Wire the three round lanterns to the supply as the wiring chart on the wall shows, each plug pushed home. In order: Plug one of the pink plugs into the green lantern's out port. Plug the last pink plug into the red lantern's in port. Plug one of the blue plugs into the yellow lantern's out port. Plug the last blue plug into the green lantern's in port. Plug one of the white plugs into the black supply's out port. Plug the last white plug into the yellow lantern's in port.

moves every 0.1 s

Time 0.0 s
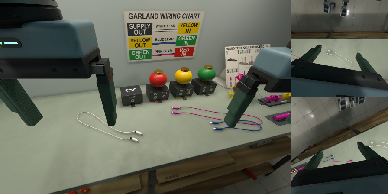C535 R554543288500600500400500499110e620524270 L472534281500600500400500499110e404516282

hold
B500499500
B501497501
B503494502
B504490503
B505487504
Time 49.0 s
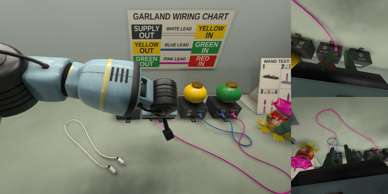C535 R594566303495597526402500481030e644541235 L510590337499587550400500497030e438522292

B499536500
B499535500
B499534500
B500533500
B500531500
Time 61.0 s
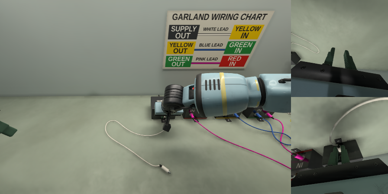C535 R522605356499587549400500498011e585530292 L405566300504596526401500516030e356538229

R501499499
hold
R500499499500500500500
hold
R500499499500500500519
hold
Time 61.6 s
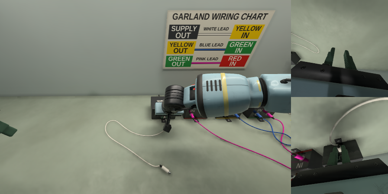C535 R522605355498587550400499497020e586530292 L405566300504596526401500516030e356538229

hold
hold
hold
hold
R501494497
R501486493500501500500
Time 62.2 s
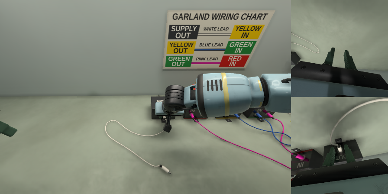C535 R523604355498587550400499497030e587529292 L405566300504596526401500516030e356538229

R500476485500506500500
R499470478500512500500
R499477475500522500500e487478497
R499490475500531499500
R499498476500534499500
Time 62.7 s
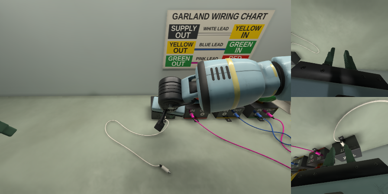C535 R523593345510587549403499522030e583520290 L405566300504596526401500516030e356538229

R499499477500534500500
R499500476499535500500
R498501474499535500500
R498502473500535500500e476500503
R498502472500534499500
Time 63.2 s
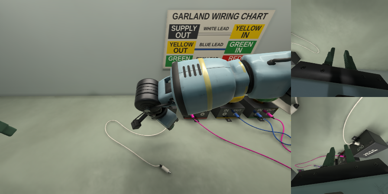C535 R522593330540587529441499581030e570519292 L405566300504596526401500516030e356537229

R497503471500534499500
R496504471500535500500
R496505471500535500500
R495506469499534500500
R494507468499534500500e496504501
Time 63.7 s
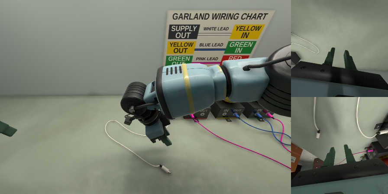C535 R520595316550586502496500600030e563523293 L405566300504596526401500516030e356538229

R494506468500534500500
R494506470500533500500
R495506473500530500500
R496504480500523500500
R497502487500515500500
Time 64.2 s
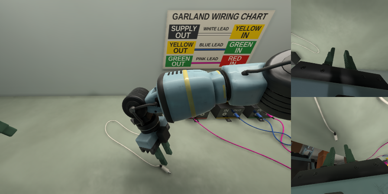C535 R517598299542587472556500583030e564525294 L405566300504596526401500516030e356538229

R499501493500508500500
hold
hold
hold
R500506501
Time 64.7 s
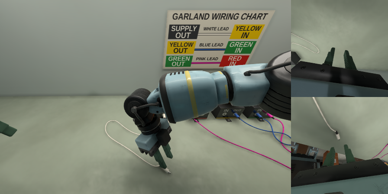C535 R517598297540587469561500579030e565525294 L405566300504596526401500516030e356538229

R500512501500499501500
R500519500500498501500
R500523499
R499522499
R499518501
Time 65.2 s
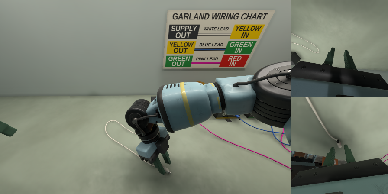C535 R517609297540587470560500580030e564531295 L405566300504596526401500516030e356538229

R499513501
R500509500
R500504500
hold
R500500500500499500470
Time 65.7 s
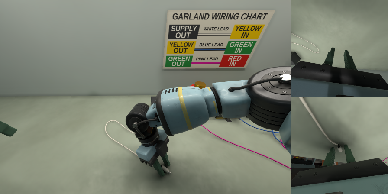C535 R517612297540587470560500580030e563534296 L405566300504596526401500516030e356538229

hold
hold
hold
R500499500
R501494501
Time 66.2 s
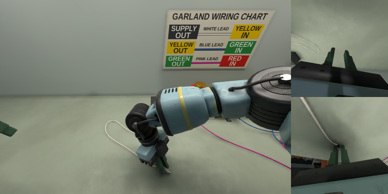C535 R517612297540587470559500581011e563533296 L405566300504596526401500516030e356538229

R503486502
R506475502e507481496
R507469502
R505472503
R503481503
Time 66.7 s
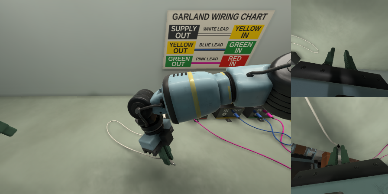C535 R519599299540587471559500581011e567525294 L405566300504596526401500516030e356538229

R502490502
hold
R500500500
hold
R501500500
R506501503500496500500
R514501507500490500500
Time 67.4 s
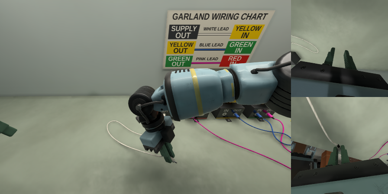C535 R521597299540587471557500582011e568524294 L405566300504596526401500516030e356538229

R525500512500482500500
R534499516500475500500
R539500519500471500500
R541501521500469499500e530493492
R542501522500468499500e532493490
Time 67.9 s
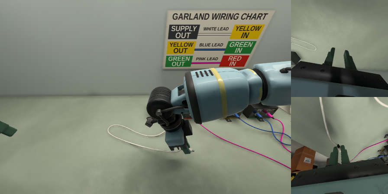C535 R539598308549587492515500599011e580522291 L405566300504596526401500516030e356538229

R543501522500467500500e537494487
R543501522500467500500e542494483
R543502522500467500500e543497480
R543502523500467500500e546500476
R542502523500467500500e549509473
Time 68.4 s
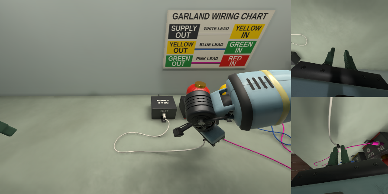C535 R562598321544587522454501589011e603520282 L405566300504596526401500516030e356537229

R541502523501467500500e551517469
R540503522501467500500e547519466
R540502521500467499500e548523460
R540501520500467499500
R540501519500467500500
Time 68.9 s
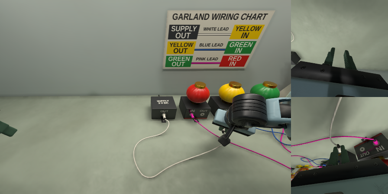C535 R584600333523587544411501546011e629531263 L405566300504596526401500516030e356538229

R539500520501467500500
R535504522501470500500e518517473
R530509525500475500500e508515489
R518512527500485499500
R506511526500494499500
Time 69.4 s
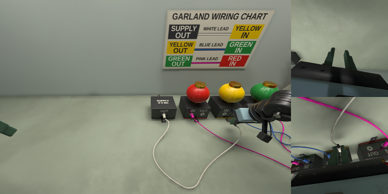C535 R601603346500587550400500499010e637538252 L405566300504596526401500516030e356538229

R499507519
R499502511
hold
hold
hold
hold
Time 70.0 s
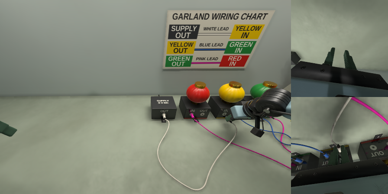C535 R601605351499587550400500498010e634538257 L405566300504596526401500516030e356538229

R499501503
R499501506500500501500
R499500507
R500500506
R501500507
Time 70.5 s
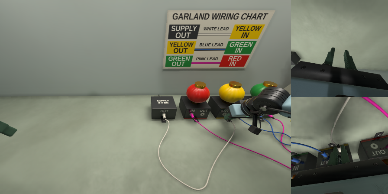C535 R600605354499587550400500498010e633538259 L405566300504596526401500516030e356538229

R501500508
R500500508
R500500509
R500500511
R500500512
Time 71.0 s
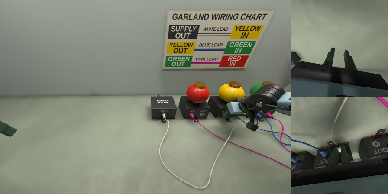C535 R600605358499587548400500498011e631538263 L405566300504596526401500516030e356538230

R500500510
hold
R500500505
R500500500
R500500499
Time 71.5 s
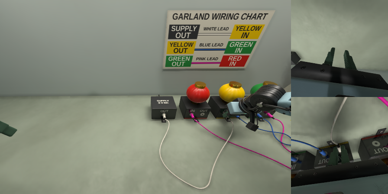C535 R600605357499587549400500498010e631538262 L405566300504596526401500516030e356538229

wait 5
R500500499
hold
hold
R500500499500500500520
hold
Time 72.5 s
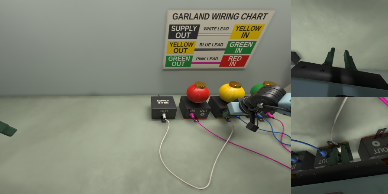C535 R600605357499587550400500498019e631538261 L405566300504596526401500516030e356538229

hold
hold
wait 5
R500500501
hold
hold
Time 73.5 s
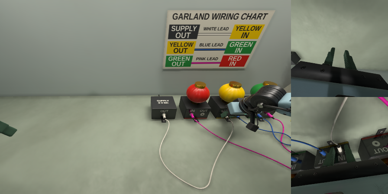C535 R601605357499587550400500498030e631538261 L405566300504596526401500516030e356538229

hold
R500495497
R500488494500499500505
R500479489e506489488
R500472484499500500519e508488484
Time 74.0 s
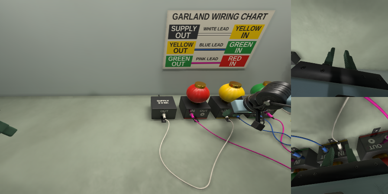C535 R600598354498587550400500497042e633536259 L405566300504596526401500516030e356538229

R501467475498500500500
R502465466496500500530
R502465460494500500500
R501469458493500500536
R500472461494500500500
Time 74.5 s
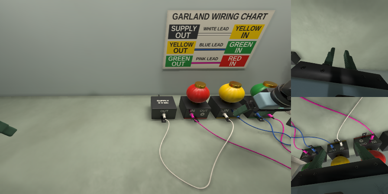C535 R601580334498590543400499497100e640533245 L405566300504596526401500516030e356538229

R500476465494500500517e507505483
R500481474495500500500
R500489483
R500494492
R500498497499500500500
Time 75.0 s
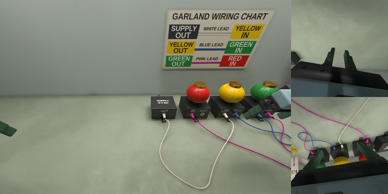C535 R602573324499592538400499497110e642535238 L405566300504596526401500516030e356538229

hold
hold
hold
hold
hold
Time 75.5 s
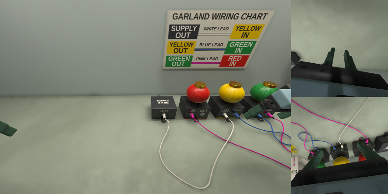C535 R602573324499593538400499497110e642535238 L405566300504596526401500516030e356538229

hold
hold
hold
hold
hold
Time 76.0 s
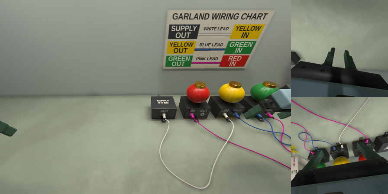C535 R602573324499593538400499497110e642535238 L405566300504596526401500516030e356538229

done
